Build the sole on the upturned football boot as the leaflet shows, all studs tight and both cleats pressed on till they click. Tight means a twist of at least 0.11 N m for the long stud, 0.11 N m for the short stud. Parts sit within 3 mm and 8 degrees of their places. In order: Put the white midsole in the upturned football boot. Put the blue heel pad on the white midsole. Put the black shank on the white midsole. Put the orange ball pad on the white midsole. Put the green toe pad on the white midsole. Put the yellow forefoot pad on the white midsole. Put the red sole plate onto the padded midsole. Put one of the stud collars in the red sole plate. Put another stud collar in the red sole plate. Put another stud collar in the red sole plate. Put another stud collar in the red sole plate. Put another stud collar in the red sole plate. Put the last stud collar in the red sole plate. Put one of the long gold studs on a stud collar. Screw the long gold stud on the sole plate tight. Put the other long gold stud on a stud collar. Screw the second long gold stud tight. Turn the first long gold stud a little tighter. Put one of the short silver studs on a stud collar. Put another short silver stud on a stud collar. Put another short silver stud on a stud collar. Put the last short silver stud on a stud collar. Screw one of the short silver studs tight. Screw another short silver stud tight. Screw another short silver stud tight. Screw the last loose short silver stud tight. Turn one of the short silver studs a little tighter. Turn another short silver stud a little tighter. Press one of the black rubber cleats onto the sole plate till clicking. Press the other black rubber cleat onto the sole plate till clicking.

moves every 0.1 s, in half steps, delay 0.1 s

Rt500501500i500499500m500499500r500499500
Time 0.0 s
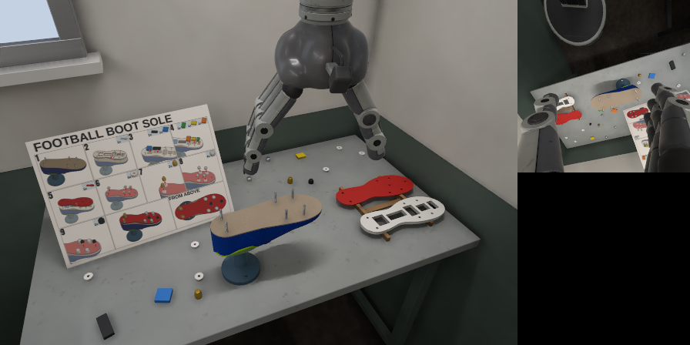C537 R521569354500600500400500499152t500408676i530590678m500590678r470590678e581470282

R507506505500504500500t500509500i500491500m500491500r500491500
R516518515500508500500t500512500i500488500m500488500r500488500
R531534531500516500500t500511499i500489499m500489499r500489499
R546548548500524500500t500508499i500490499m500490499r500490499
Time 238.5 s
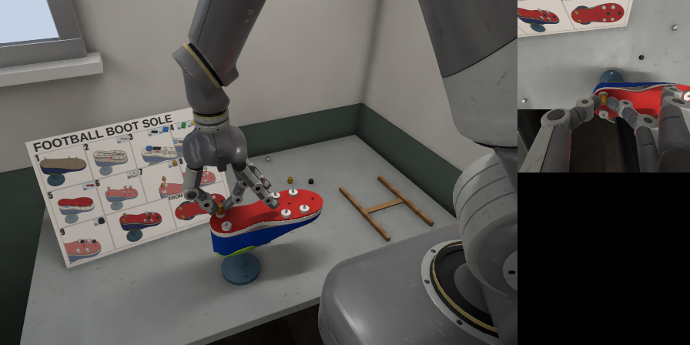C537 R481616379499600500598501520008t500483676i530606672m500514678r470602674e524477325

R500500500500606500500
R500500500500606500500
R500500500500598500500
R501500499501560499500
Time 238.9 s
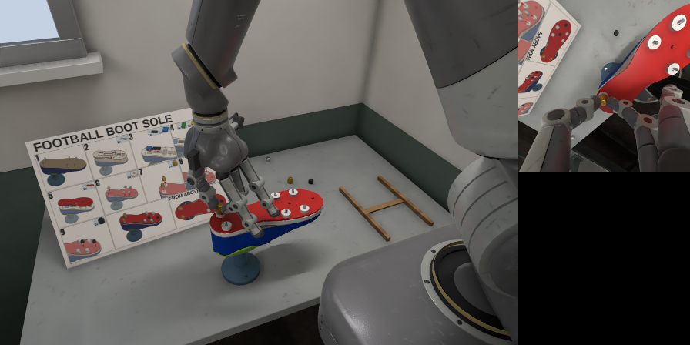C537 R481616379500600500587500451008t500483676i530606672m500514678r470602674e520479319

R503500500501520499500
hold
hold
R503500500500480500500t500508497i500501499m500489496r500505497
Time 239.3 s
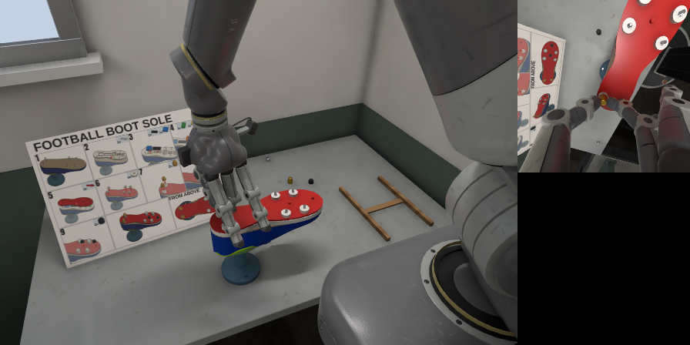C537 R481616379500600501563500423008t500483676i530606672m500514678r470602674e517480317

R503500500500456500500t500503499i500501500m500496499r500502499
R501500501500428500500t500499500i500501500m500501500r500500501
R501500501500406500500t500498500m500502500r500499501
R503500503500398500500t500497500m500503500
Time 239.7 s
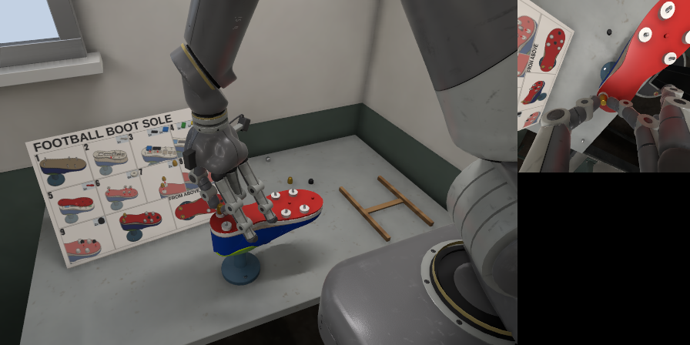C537 R481616379500600501579500439009t500482676i530605672m500515678r470604673e520479319

R501500501500396500500t500497500m500503500r500498501
R500500500500396500500t500497500i500504497r500504498
R500500500500396500500i500504497
R499500501499396499500i500507495r500513491
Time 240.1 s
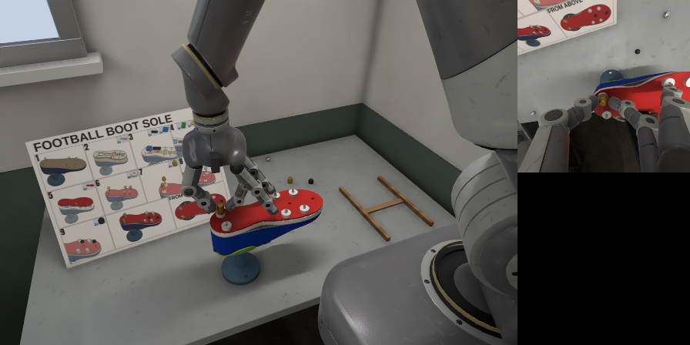C537 R481616380500600501599500513016t500479676i530605672m500518678r470602674e525477325

R499500501499398499500i500514490r500515489
R499500501499398501500i500513491r500514489
R500498500499396501500i500509493r500511491
R500498500500396500500i500509492
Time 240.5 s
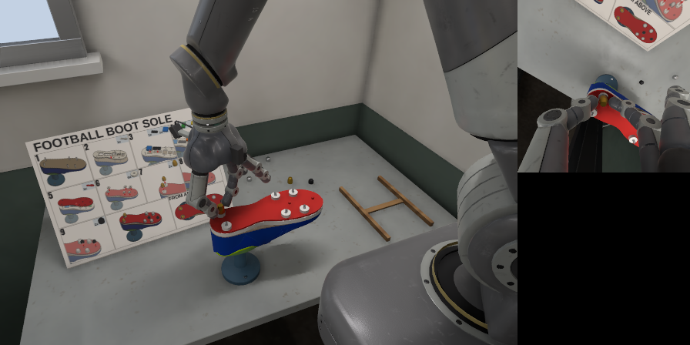C537 R480617380500600500552500585018t500478676i530615666m500519678r470617663e528476330

R500500500500398500500
R500502500500398500500i500507494r500502498
R500500500500396500500
R501500499500396500500
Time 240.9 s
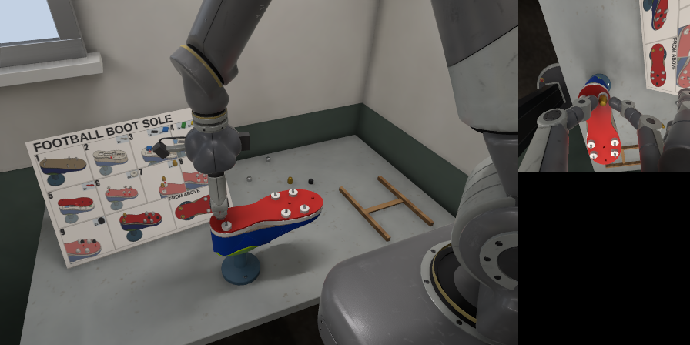C537 R480617380500600500475500597018t500478676i530623658m500519678r470624658e532476334

R500500497500398500500
R499500499499398499500
R499500501499396499500
R500500500500396500500
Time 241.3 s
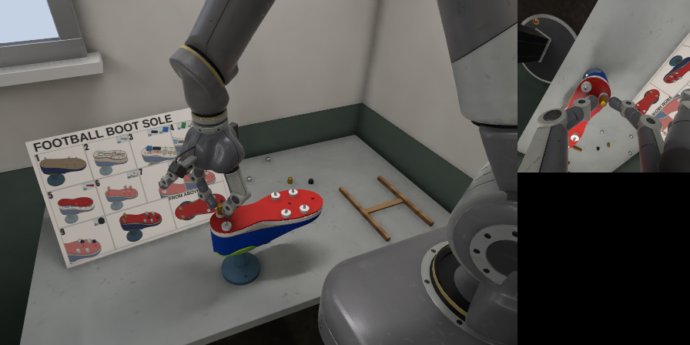C537 R480616379500600500419500558018t500478676i530625657m500519678r470624657e535476338

R501500499500398500500
R501500499500398500500
R500500500500398500500
R500500500500396500500e509502513
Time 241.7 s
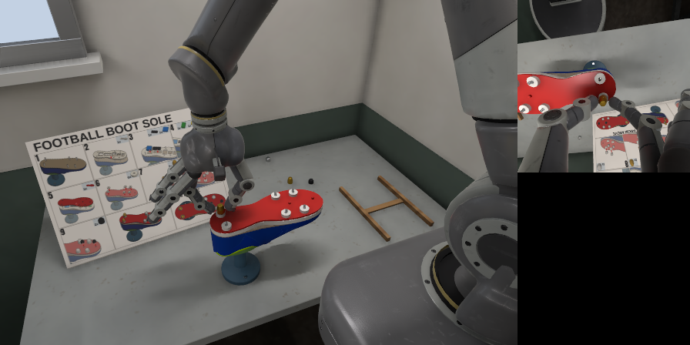C537 R480616379500600500402500482018t500478676i530625657m500519678r470624657e538476342

R501500499500396500500
R501500499500398500500
R500500500499406499500
R500500500499440499500
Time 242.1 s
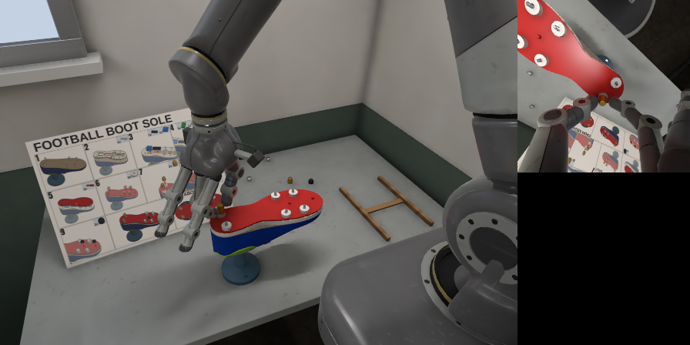C537 R481617379500600501452500412018t500478676i530625657m500519678r470624657e541477345

R500500500500480500500
R500500500
hold
Rt500505500m500495500
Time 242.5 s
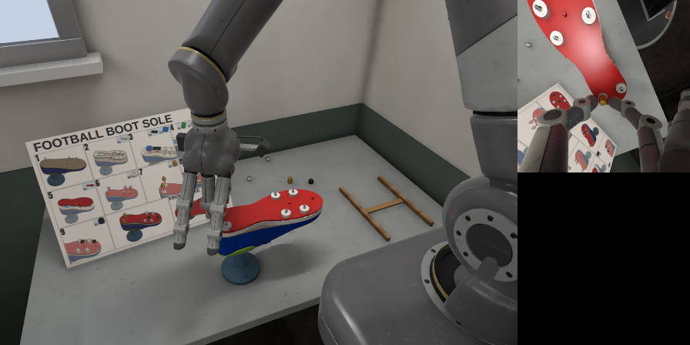C537 R481617379500600500478500403018t500478676i530625657m500519678r470624657e542477347

Rt500506500m500494500
Rt500506500
Rt500501499
Rt500504498i500498501m500494497r500499501
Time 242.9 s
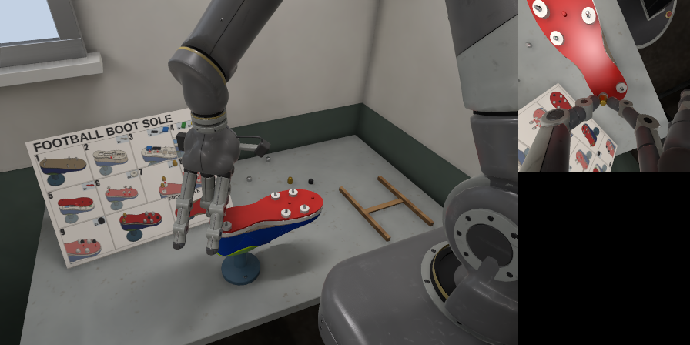C537 R481616379500600500477500403012t500481677i530625657m500516679r470624657e542477347

Rt500508497i500494505m500488495r500494505
Rt500511496i500493506m500484493r500493506
R500500500500502500500i500492506r500492506
R500500500500506500500t500511496i500492506r500492506
R500498500500518500500i500492506r500492506
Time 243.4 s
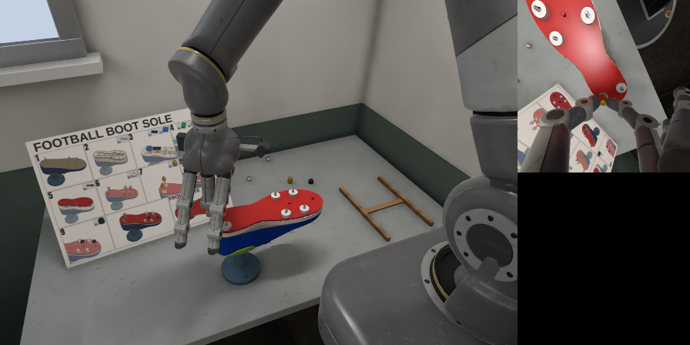C537 R481617379500600500476500403009t500482676i530618663m500514678r470618662e541477347

R500498500500534500500i500492505r500492505
R500498500500564500500i500492505r500492505
R500498500500592500500i500492505r500492505
R500500500500602500500i500492505r500492505
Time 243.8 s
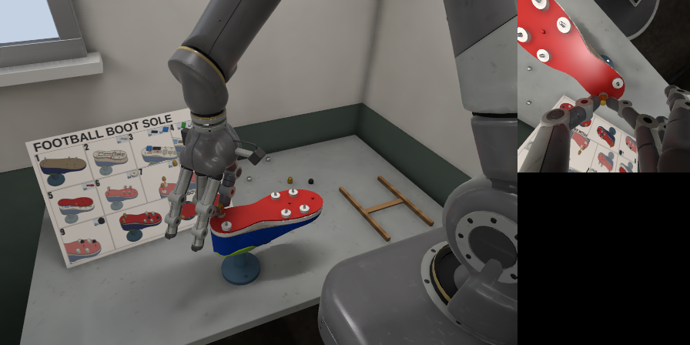C537 R480617379501600500442500419009t500482676i530607670m500514678r470607670e540477345

R500500500500604500500i500492505r500492505
R500500500500604500500i500493503r500492504
R500500500500604500500
R500500500500604500500
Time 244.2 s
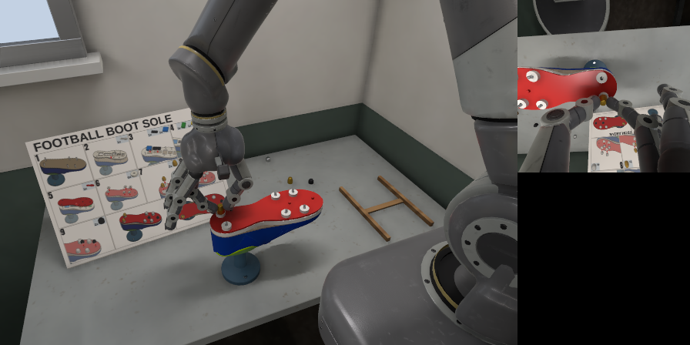C537 R480617379500600500401500485009t500482676i530597675m500514678r470598675e537476342

R500500500500604500500i500498501r500498501
R499500499500604500500
R500500500500604500500
R500500500500604500500
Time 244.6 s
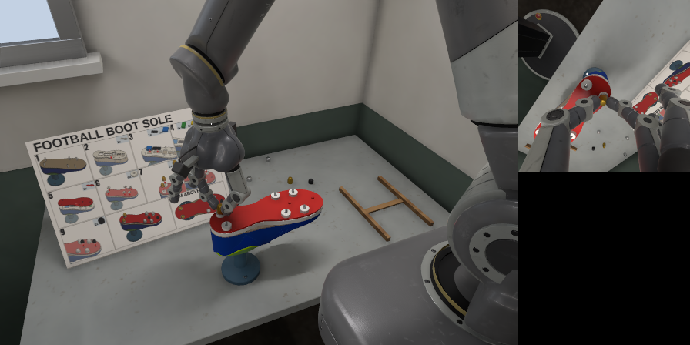C537 R481617380500600499421501561009t500482676i530595676m500514678r470595676e534476338

R499500499500602500500
R500500500500602500500
R500500500500604500500
R499500499500604500500
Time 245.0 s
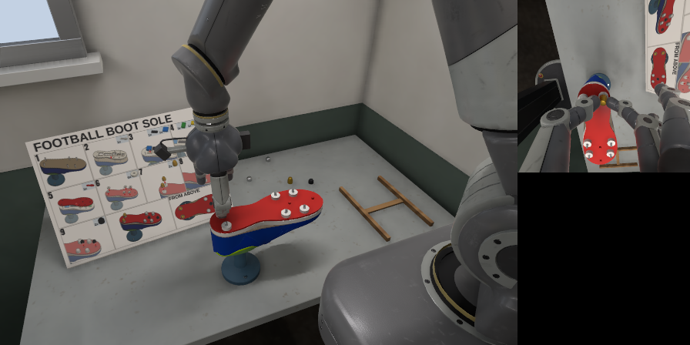C537 R481617380500600499488501599009t500482676i530595676m500514678r470595676e532476334

R500500500501604499500
R499500499501604499500e479502473
R499500499500604500500
R500500500500604500500
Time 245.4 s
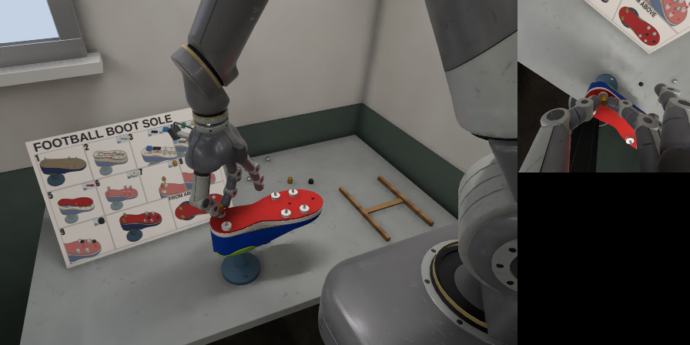C537 R481617379500600500563500578009t500483676i530595676m500514678r470595676e528476330

R500500500500604500500
R500500500500604500500
R500500500500604500500
R499500499501604499500
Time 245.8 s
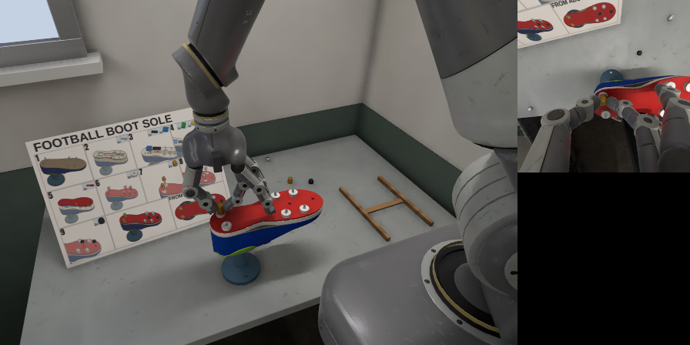C537 R481616379500600499600501509008t500483676i530595676m500514678r470595676e524477325

R499502499501604499500
R499502499500604500500
R500502497500598500500
R501502501501560499500
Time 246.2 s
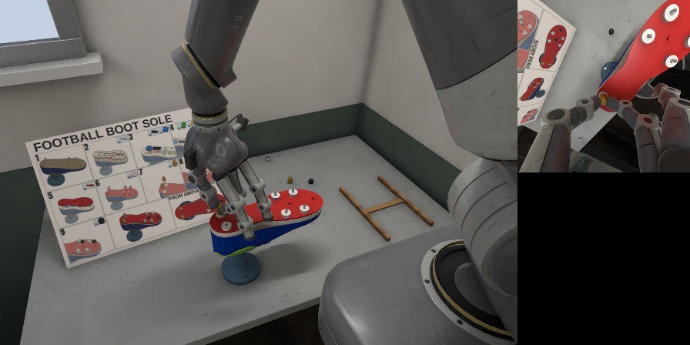C537 R481616379500600500582500442007t500483676i530595676m500514678r470595676e519479319

R503502500501520499500
R504502502500502500500
hold
hold
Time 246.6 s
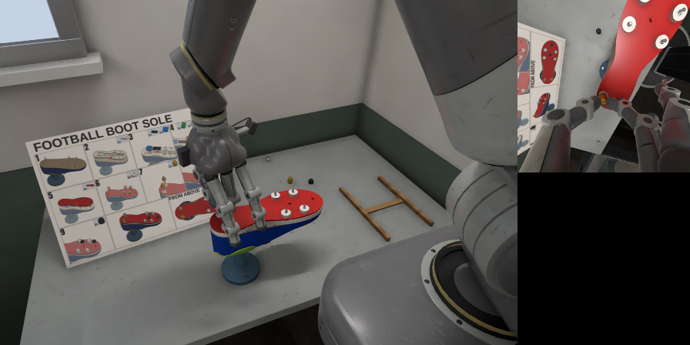C537 R480616379500600500563501423007t500483676i530595676m500513678r470595676e517479317

R500500500500500500500
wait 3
Rt500508497m500488496
Rt500503499m500495498
Rt500499500m500501500
Rt500498500m500502500
Rt500497500m500503500
Rt500496500m500504500
Rt500495500i500512494m500505500r500512493
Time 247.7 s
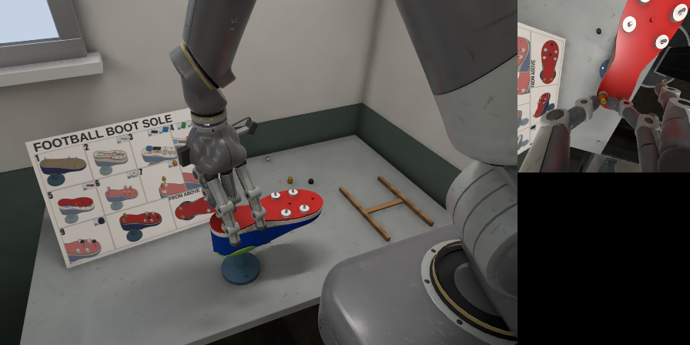C537 R480616379500600500563500423011t500481676i530595676m500516678r470595676e518479317

Rt500497500i500519489r500517491
Ri500523486r500517490
Ri500516489r500516489
Ri500511491r500513490
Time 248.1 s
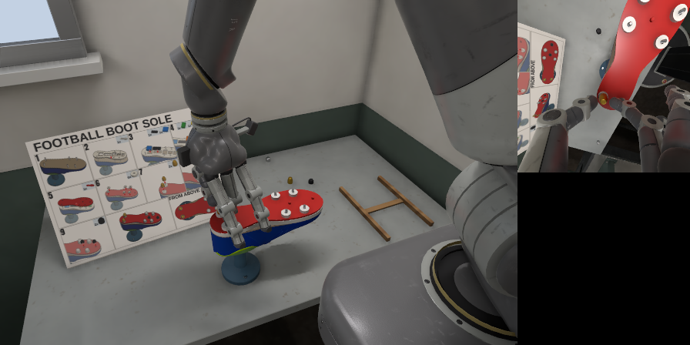C537 R480616379500600500563500423020t500477676i530612667m500520678r470610668e518479317

Ri500505495r500511492
Ri500505496r500506495
hold
Rr500501499
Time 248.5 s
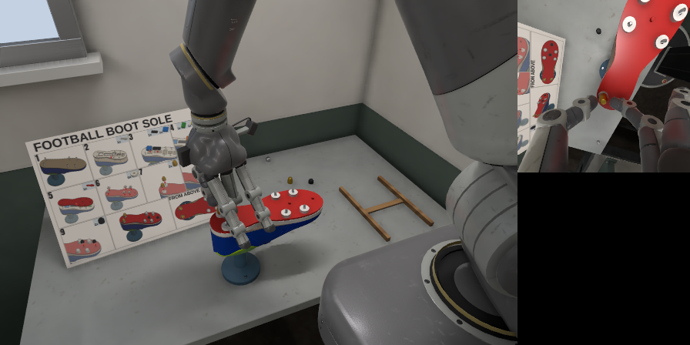C537 R480616379500600500563500423020t500477676i530619662m500521678r470624658e517479317

R501498501t500497500i500505496m500502500r500503497
R505490509m500503500
R510478518500498500500i500502498
R521474538500480500500
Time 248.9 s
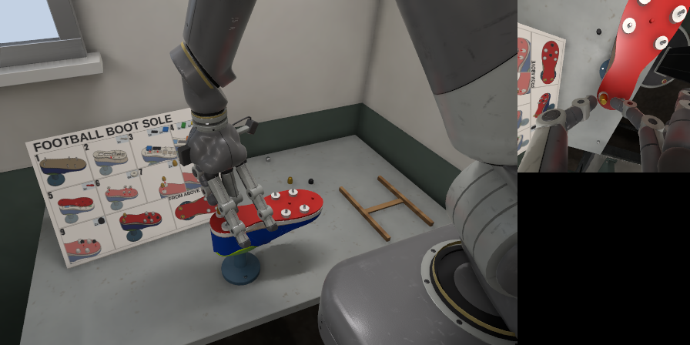C537 R481615380500600500563501423023t500476676i530624658m500522678r470622659e518479317

R532478557500456500500
R537486569499442499500r500504496
R537494574500438500500
R540500574500436500500
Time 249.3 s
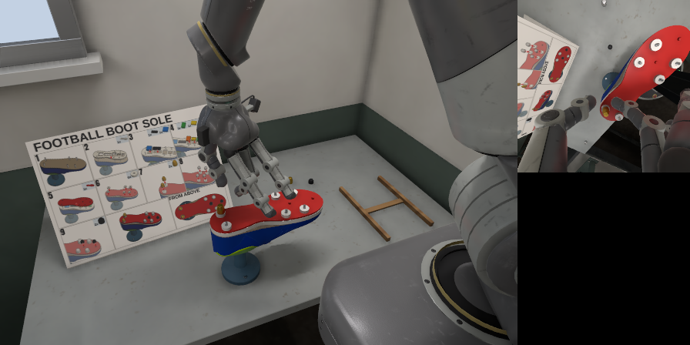C537 R486611389500600500579500439026t500475676i530625657m500523678r470622659e522478324

R541502576500436500500
R543508577500436500500
R541518576500436500500
R537526571501436501500
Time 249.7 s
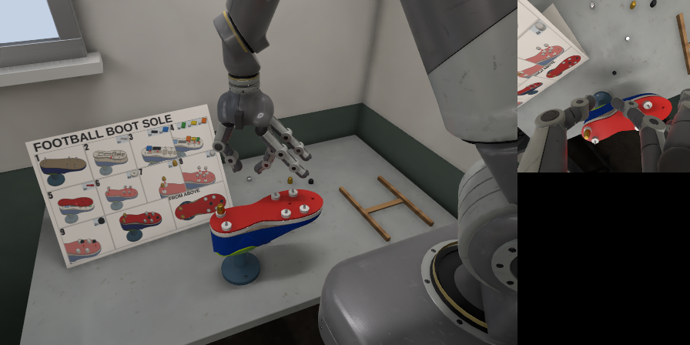C537 R496611408500600500599500489026t500475676i530625657m500523678r470622659e524480336

R535532566501438501500
R533534564501438501500
R531538564501436501500
R532542563500436500500
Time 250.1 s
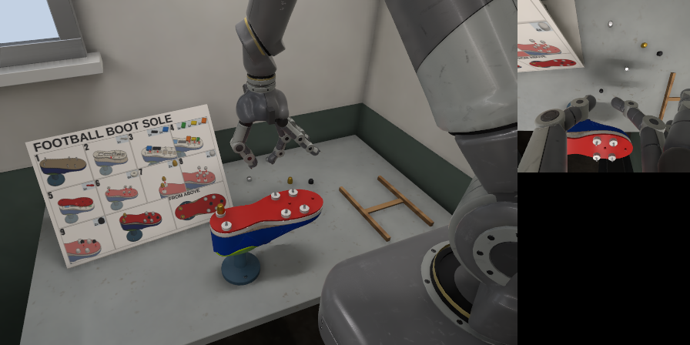C537 R503618423500600500593500537026t500475676i530625657m500523678r470622659e526485350

R534546558500436500500
R532550557501436501500
R530554557501438501500
R530556557501438501500
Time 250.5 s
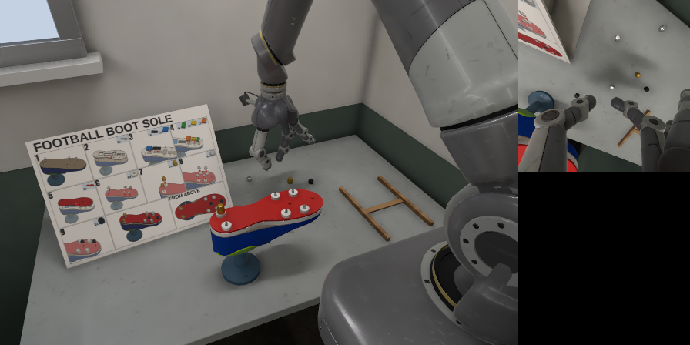C537 R509627434500600499568501573026t500475676i530625657m500523678r470622659e529493365

R530558557501436501500
R531558555503436500500
R531558553503438500500
R527550545501444501500
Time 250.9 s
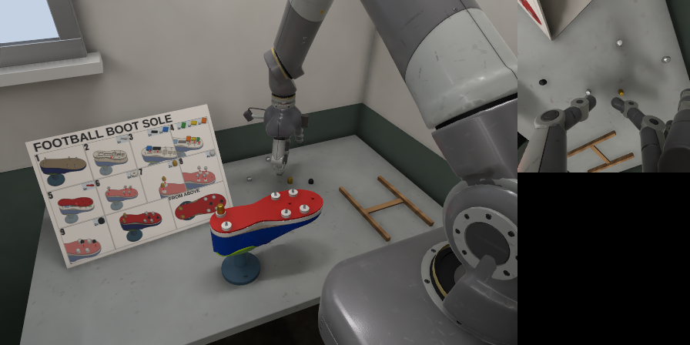C537 R517641448500600499520501598026t500475676i530625657m500523678r470622659e535504379

R522540539501454501500
R514528528501470501500
R509516516503484500500
R505506509501492499500
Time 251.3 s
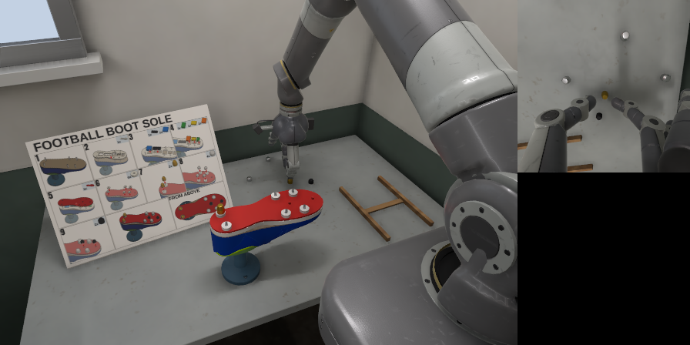C537 R522650457500600499485501599026t500475676i530625657m500523678r470622659e541514388

hold
hold
hold
hold
R501510499
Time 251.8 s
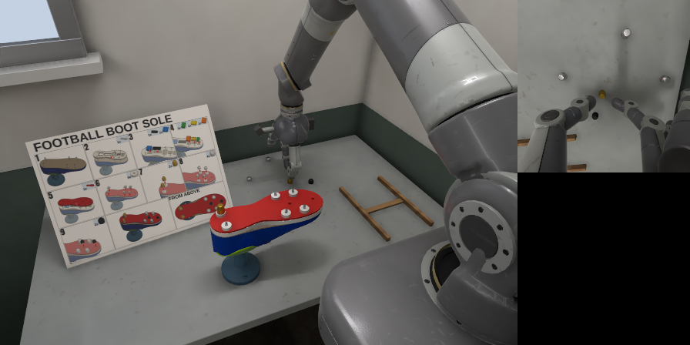C537 R522651458500600500481500598026t500474676i530625657m500523678r470622659e541515389

R503522500
R504528499
R503528497
R501522499
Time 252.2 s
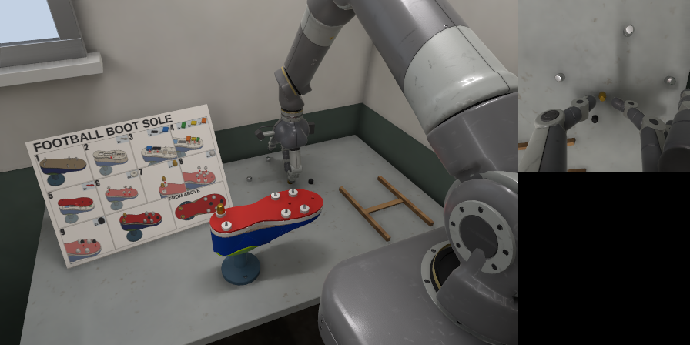C537 R523655458501600499481501598026t500475676i530625657m500523678r470622659e541517390

R501514499
R500506500
hold
hold
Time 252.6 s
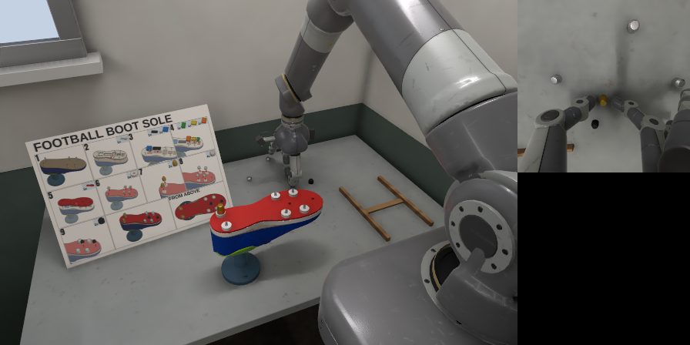C537 R523659458500600500481501598026t500475676i530625657m500523678r470622659e541519391

hold
Rt500506500m500495500r500503498
hold
hold
Rt500506500m500495500
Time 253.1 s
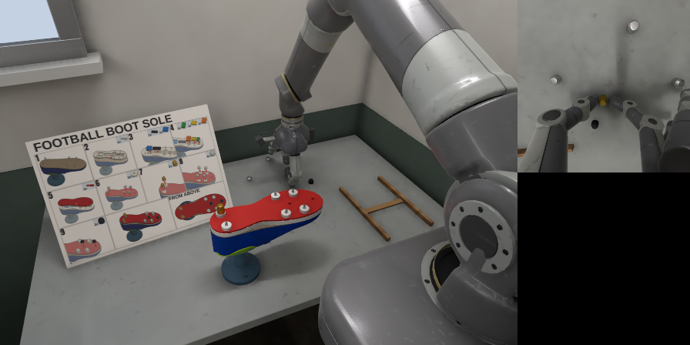C537 R523659458500600500481500598019t500478676i530625657m500520678r470623658e541519391

Rt500506500m500495500
Rt500506500m500495500
Rt500501500m500499500
Rt500504498i500498501m500494497r500498502
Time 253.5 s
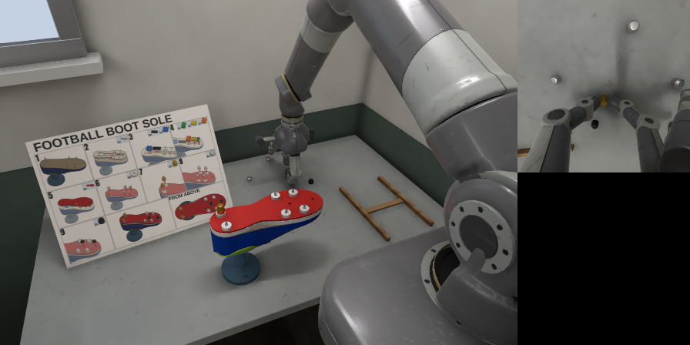C537 R523659458500600500481500598011t500483676i530625657m500516678r470625657e541519391

Rt500507497i500493506m500488495r500493506
Rt500510496i500493506m500485494
Rt500509496i500492506r500492506
Rt500510496i500492506m500486494r500492506
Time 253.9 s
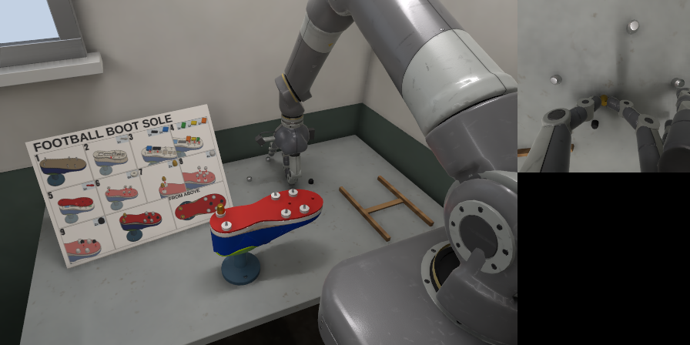C537 R523659458500600500481500598008t500484676i530621660m500515678r470621660e541519391

Ri500492506r500492506
Ri500492505r500492505
Ri500492505r500492505
R501492499i500492505r500492505
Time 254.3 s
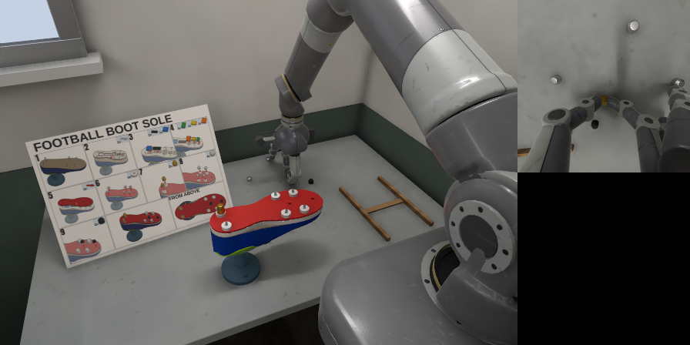C537 R523659458500600500481500598008t500484676i530610668m500515678r470610668e541519391

R500478500i500492505r500492505
R498460491501490501500i500492504r500492505
R490444474500472500500
R480432456500454500500
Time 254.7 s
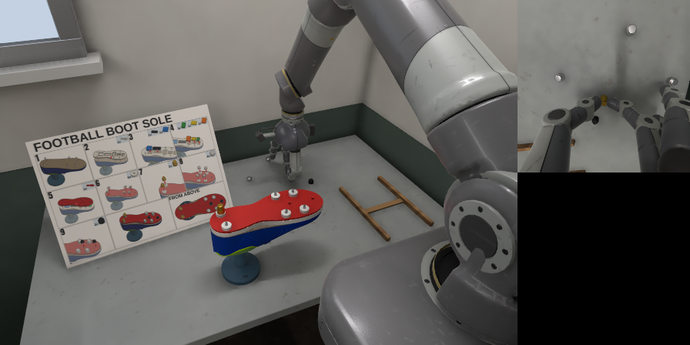C537 R523654457500600500478500598008t500484676i530600674m500515678r470601674e542515389

R470428443500442500500i500497501r500499500
R469428439499438499500
R468426437499436499500
R467428436497434500500r500498500
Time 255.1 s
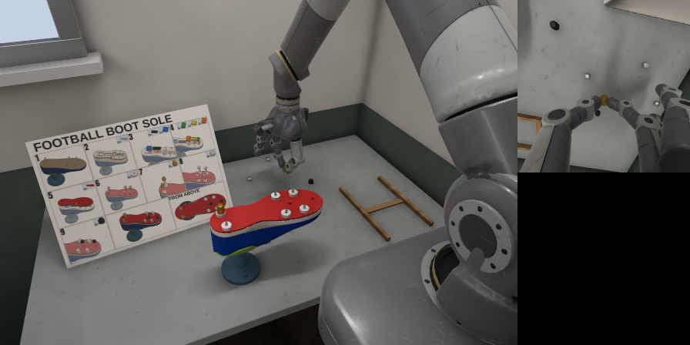C537 R518639446500600501442499581008t500484676i530596676m500515678r470597675e545501380

R467430433497434500500
R467432430499436499500r500497501
R467434427499436499500
R467438425497436500500
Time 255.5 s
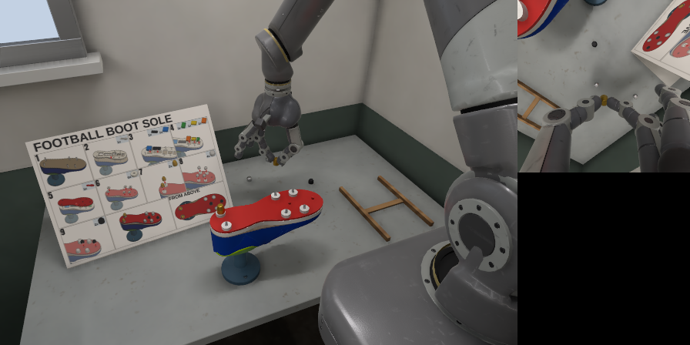C537 R511623431500600501410499543008t500484676i530595676m500515678r470595676e549488368

R466442423497436500500
R463448420497436497500
R459454419499436499500
R456464416497434500500
